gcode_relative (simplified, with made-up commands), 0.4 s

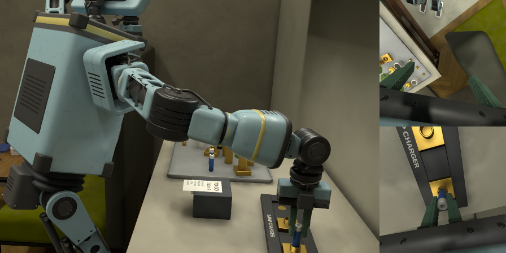R 201 -752 906, 0 0 -100, 69 -72 0, 17. L 353 249 1213, 0 0 -100, 0 100 0, 110. Base. Camera -516 -1195 1382, 62 73 -28, 77 -64 4

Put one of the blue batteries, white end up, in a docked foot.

T1 G91 G1 X-0.1 Y-0.4 Z-5.1 A0.0 B0.0 C0.0 S12.4
